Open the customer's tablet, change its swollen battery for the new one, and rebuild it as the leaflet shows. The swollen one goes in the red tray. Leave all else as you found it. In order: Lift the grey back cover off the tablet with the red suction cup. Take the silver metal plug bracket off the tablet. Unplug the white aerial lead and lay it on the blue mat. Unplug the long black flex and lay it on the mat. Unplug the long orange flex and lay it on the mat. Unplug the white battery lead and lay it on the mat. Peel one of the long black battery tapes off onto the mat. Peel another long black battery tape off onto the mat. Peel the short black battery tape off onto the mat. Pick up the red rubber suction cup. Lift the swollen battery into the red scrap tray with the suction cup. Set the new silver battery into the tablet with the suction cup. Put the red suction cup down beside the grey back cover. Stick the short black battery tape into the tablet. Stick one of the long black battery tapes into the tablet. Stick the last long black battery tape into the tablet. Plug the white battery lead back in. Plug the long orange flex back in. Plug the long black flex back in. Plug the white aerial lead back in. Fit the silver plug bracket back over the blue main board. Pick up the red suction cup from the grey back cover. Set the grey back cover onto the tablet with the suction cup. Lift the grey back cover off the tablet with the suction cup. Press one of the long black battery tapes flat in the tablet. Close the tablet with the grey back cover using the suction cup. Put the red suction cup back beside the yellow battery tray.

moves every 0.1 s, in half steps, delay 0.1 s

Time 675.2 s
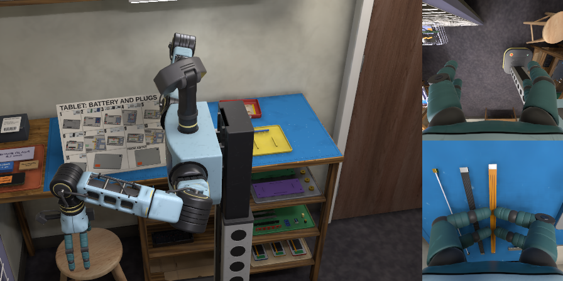C536 R463843765499600501519501402003t519490609i519510609m481510609r481490609e476727720 L421758488499600502484498599112t519566631i519434631m481434631r481566631e492724487

hold
R500502500
R501504498
hold
R500500500
hold
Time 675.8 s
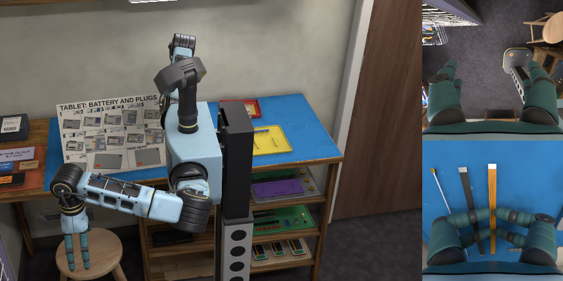C536 R463844765499600501519501402003t519490609i519510609m481510609r481490609e476727721 L421758488499600502484498599112t519566631i519434631m481434631r481566631e492724487

hold
Ri500501501
hold
Rt500499501
R503500500t500505500m500495500r500505500
hold
Rt500501500m500501500r500505500
Rt500501498i500496498m500497498r500502498
Rt500503498i500493497m500495497r500504497
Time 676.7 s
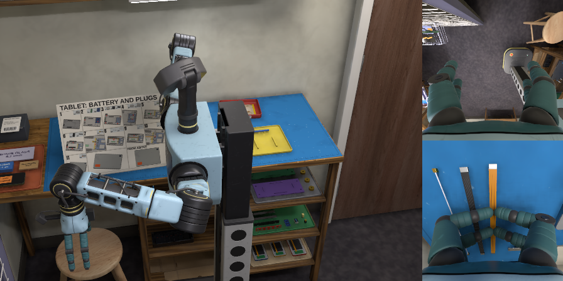C536 R463843765499600501519501402001t519493609i519510609m481508609r481494609e476727720 L421758487499600502484498599112t519566631i519434631m481434631r481566631e492724487

R501502498i500493496m500493496r500504497
hold
Rt500503498
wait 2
R501498498
R501496498
R501492498
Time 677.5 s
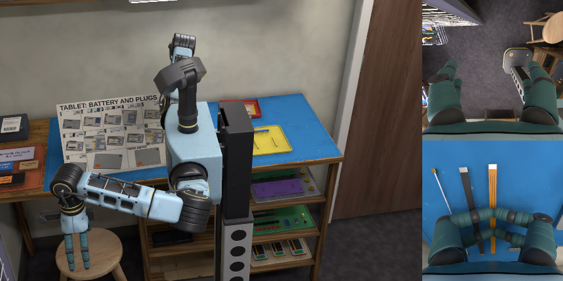C536 R463844765499600501519501402000t519494608i519507608m481507608r481494608e476727720 L421758488499600502484498599112t519566631i519434631m481434631r481566631e492724487

R500490500i500495497
R501490498
R501492498
R503492500
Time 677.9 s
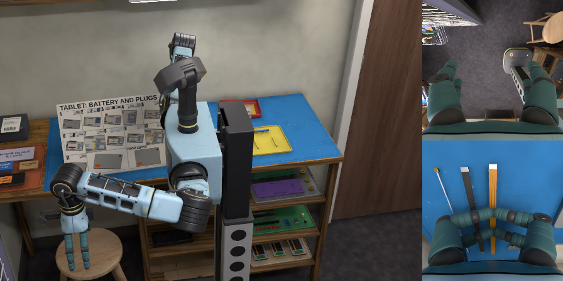C536 R463842765499600501519501402000t519494608i519507608m481507608r481494608e476726720 L421758488499600502484498599112t519566631i519434631m481434631r481566631e492724487

R503492500
Rr500505497
hold
R500498500
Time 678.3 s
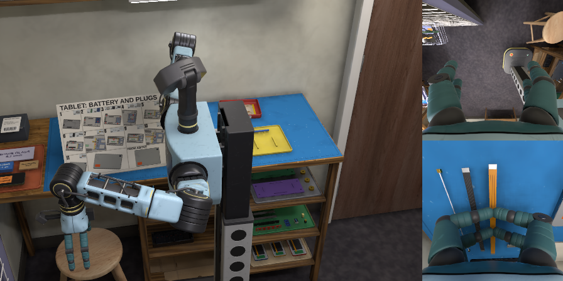C536 R463841765499600501519501402000t519494608i519507608m481507608r481494608e477725719 L421758488499600502484498599112t519566631i519434631m481434631r481566631e492724487

R500498500
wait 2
R494494498
R485488496
R476484495503500500500
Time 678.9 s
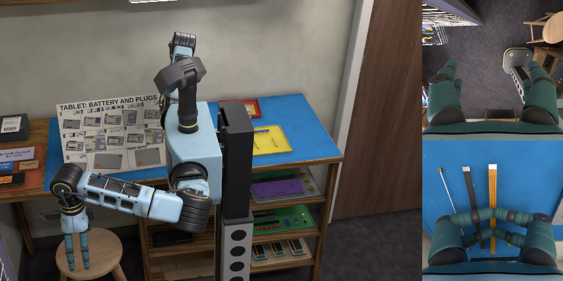C536 R462840765499600501519501402000t519494608i519507608m481507608r481494608e476724719 L421758488499600502484498599112t519566631i519434631m481434631r481566631e492724487

R469482494
R463486492
R462490491
R459494491
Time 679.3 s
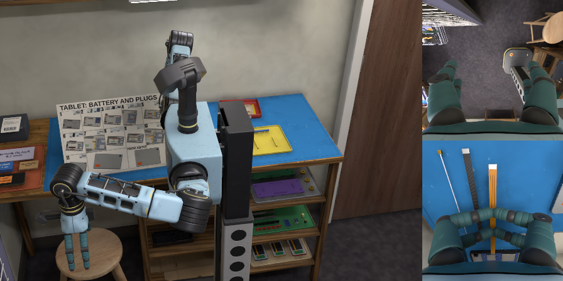C536 R457838764500600502519502402000t519494608i519507608m481507608r481494608e473722718 L421758488499600502484498599112t519566631i519434631m481434631r481566631e492724487

R459496491499498502500
R459498491
R457498490
R457498490
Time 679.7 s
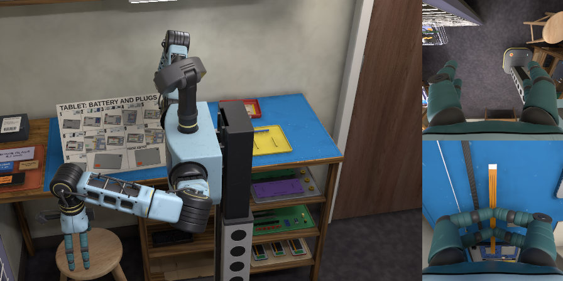C536 R450837763499600502520502402000t519494608i519507608m481507608r481494608e470722718 L421758488499600502484498599112t519566631i519434631m481434631r481566631e492724487

R457500490
R457500490
R457500490
R457498490
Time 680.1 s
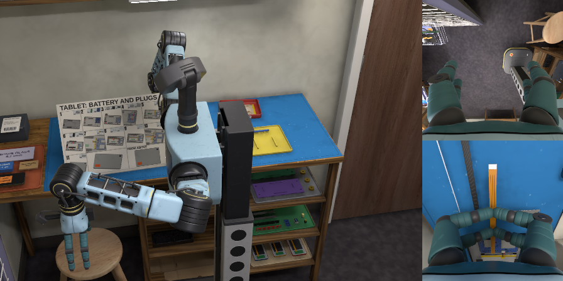C536 R442838761499600501520502402000t519494608i519507608m481507608r481494608e466722718 L421758488499600502484498599112t519566631i519434631m481434631r481566631e492724487

R459500491500498500500
R459500491
R460500490
R457498490
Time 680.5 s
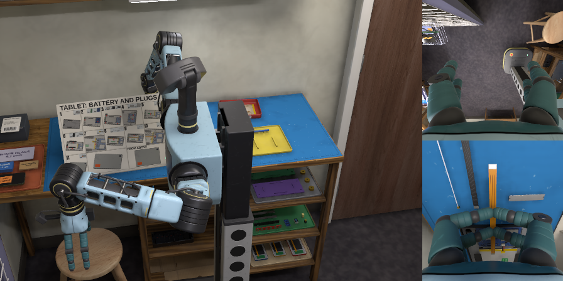C536 R435838760500600501521501402000t519494608i519507608m481507608r481494608e462723718 L421758488499600502484498599112t519566631i519434631m481434631r481566631e492724487

R457498490
R457498490
R459500488
R457500490502498501500
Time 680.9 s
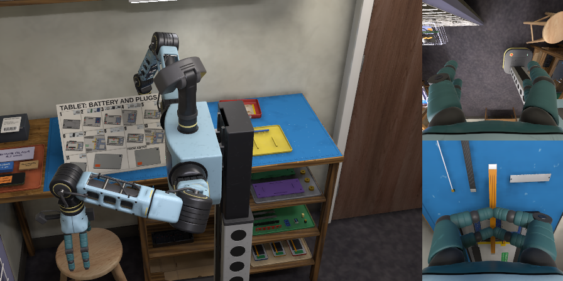C536 R428838758500600501521501402000t519494608i519507608m481507608r481494608e458724717 L421758488499600502484498599112t519566631i519434631m481434631r481566631e492724487

R457498490
R457498490
R460498490
R459500491
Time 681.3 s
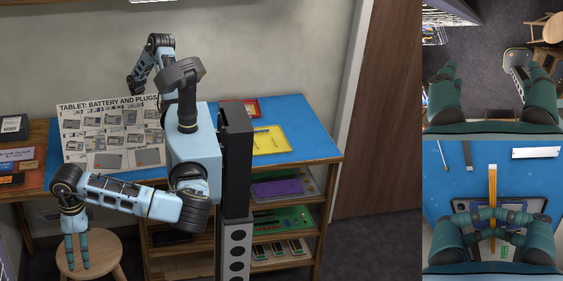C536 R420838757500600502522502402000t519494608i519507608m481507608r481494608e454725717 L421758488499600502484498599112t519566631i519434631m481434631r481566631e492724487

R459500491
R457500490499498502500
R457498490
R457498490
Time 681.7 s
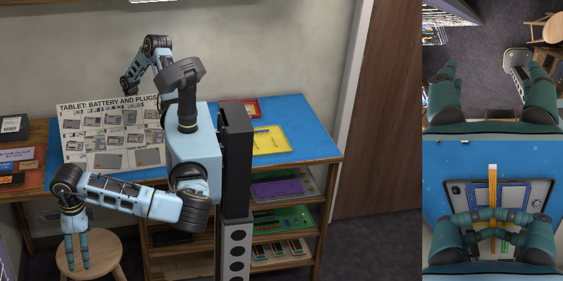C536 R413838755499600502522502403000t519494608i519507608m481507608r481494608e451726717 L421758488499600502484498599112t519566631i519434631m481434631r481566631e492725487

R459498491
R459500491
R459500491
R460502490
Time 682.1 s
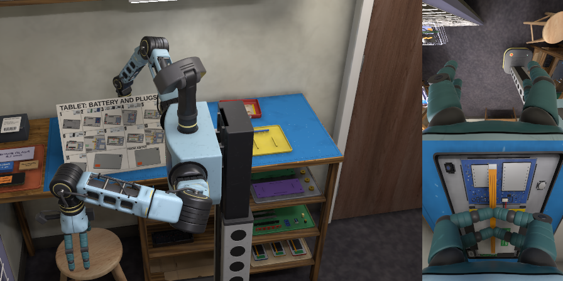C536 R406838754499600501522502403000t519494608i519507608m481507608r481494608e448728717 L421758488499600502484498599112t519566631i519434631m481434631r481566631e492725487

R460506490
R465508490
R468510493
R474510495
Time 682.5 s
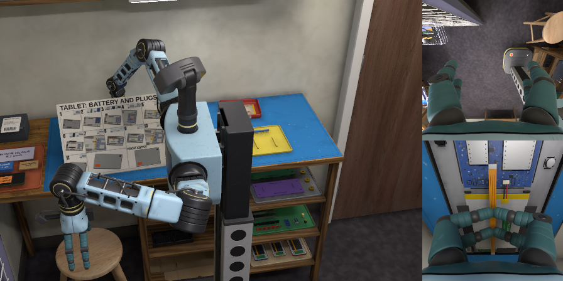C536 R399839752499600501522502403000t519494608i519507608m481507608r481494608e444731717 L421758488499600502484498599112t519566631i519434631m481434631r481566631e492725487

R479510494
R488506496
hold
R498500499
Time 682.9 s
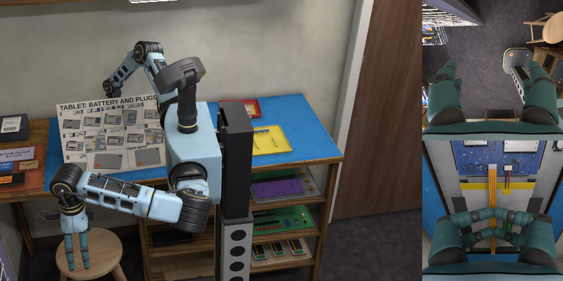C536 R396841752499600501522502403000t519494608i519507608m481507608r481494608e442733717 L421758488499600502484498599112t519566631i519434631m481434631r481566631e492725487

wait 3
R503500500
R503500500500498500500
R503502500
R502502501
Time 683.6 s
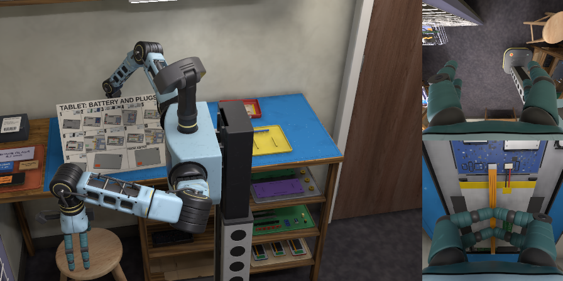C536 R396841752499600501523502403000t519494608i519507608m481507608r481494608e442733717 L421758488499600502484498599112t519566631i519434631m481434631r481566631e492725487

hold
hold
R503500500
hold
hold
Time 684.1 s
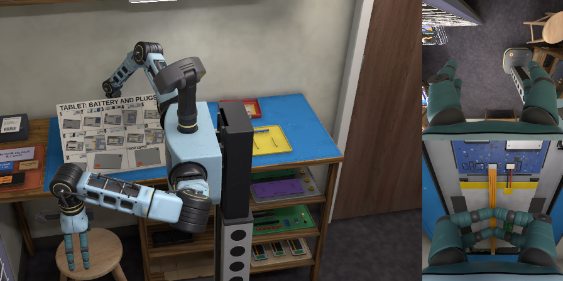C536 R396841752499600501523502403000t519494608i519507608m481507608r481494608e442734717 L421758488499600502484498599112t519566631i519434631m481434631r481566631e492725487

hold
hold
hold
R502500501
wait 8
R503500500
hold
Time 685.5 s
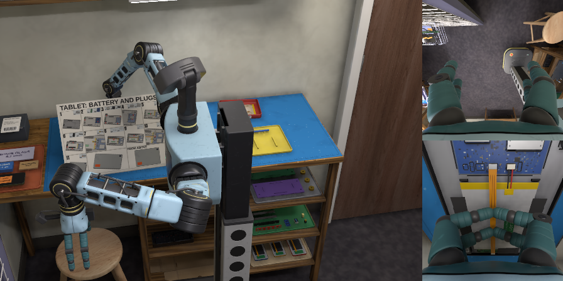C536 R396842752499600501523502403000t519494608i519507608m481507608r481494608e442734718 L421758488499600502484498599112t519566631i519434631m481434631r481566631e492725487

R503502500
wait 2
R501500498
R501502498
hold
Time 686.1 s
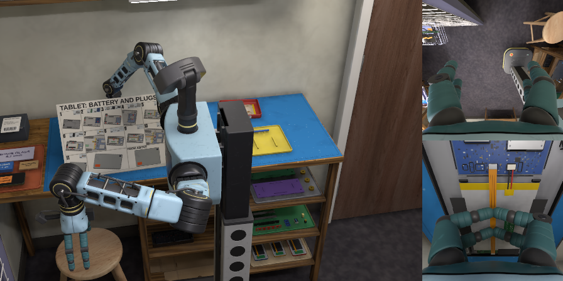C536 R396842752499600501523502403000t519494608i519507608m481507608r481494608e442734718 L421758488499600502484498599112t519566631i519434631m481434631r481566631e492725487

R502502501
R503498500
hold
hold
hold
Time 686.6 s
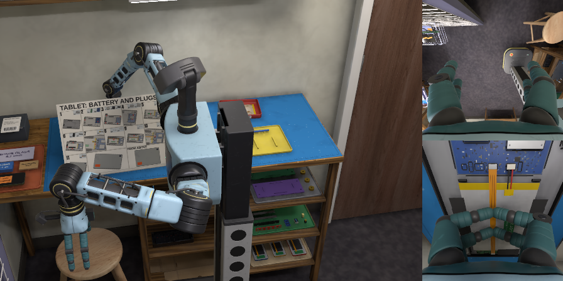C536 R396842752499600501523502403000t519494608i519507608m481507608r481494608e442734718 L421758488500600502484498599112t519566631i519434631m481434631r481566631e492725487

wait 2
R502498501
R502500501
R502502501
R502504501
R502506501
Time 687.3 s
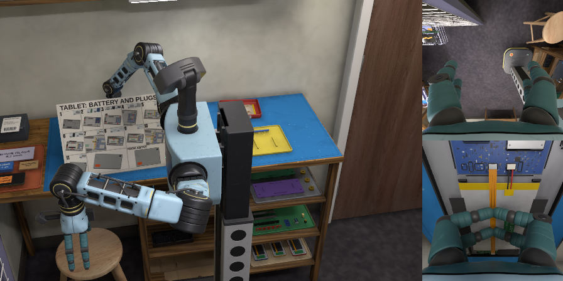C536 R396842752499600502523502403000t519494608i519507608m481507608r481494608e442735718 L421758487499600502484498599112t519566631i519434631m481434631r481566631e492725487

hold
R502504501
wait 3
R502502501
hold
hold
R502500501
hold
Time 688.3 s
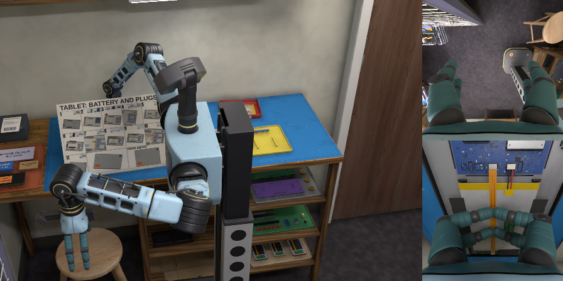C536 R396842752499600502523502403000t519494608i519507608m481506608r481494608e442735718 L421758487499600502484498599112t519566631i519434631m481434631r481566631e492725487

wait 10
R502498501
hold
hold
hold
hold
hold
R501498498
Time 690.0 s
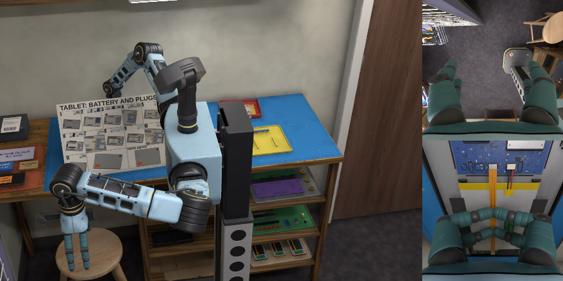C536 R396842752499600501523502403000t519494608i519507608m481506608r481494608e442735718 L421758488499600502484498599112t519566631i519434631m481434631r481566631e492725487

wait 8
R503500500
hold
R503502500
hold
R500504500
hold
hold
hold
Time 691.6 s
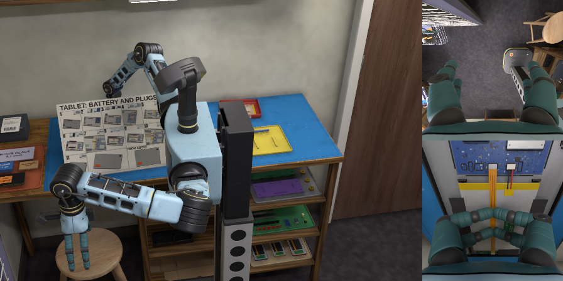C536 R396842752499600502523502403000t519494608i519507608m481506608r481494608e442735718 L421758487499600502484498599112t519566631i519434631m481434631r481566631e492725487

Rm500495497
Rt500501499i500497498m500497498r500502498
R503502500t500498500i500501500m500501500r500498500
Rt500495501i500504501m500504501r500496501
Rr500495501
R502500501t500496501
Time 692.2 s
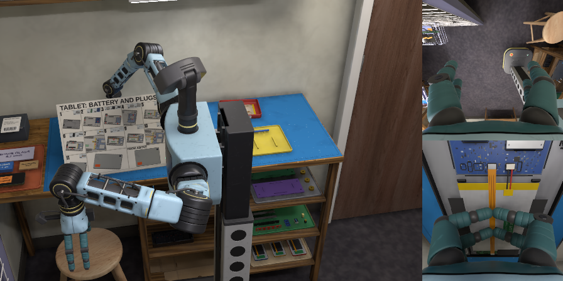C536 R396842752499600502523502403001t519491608i519508608m481508608r481492608e442735718 L421758487499600502484498599112t519566631i519434631m481434631r481566631e492724487

Rt500497501i500503501m500503501r500496501
Rr500497501
Rt500498501i500502501m500502501
Rt500498502i500502502r500498502
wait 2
R502498501
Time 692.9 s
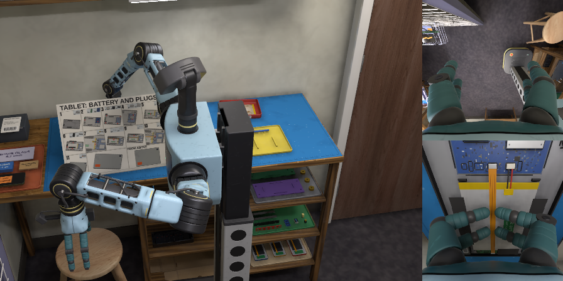C536 R396842752499600502523502403006t519489609i519511609m481511609r481488609e442734718 L421758487499600502484498599112t519566631i519434631m481434631r481566631e492725487

R503498500t500499501m500499500
R503496500t500500501
R503494500r500500501
R503492500i500499500r500501500
R503490500t500501499i500499499r500501499
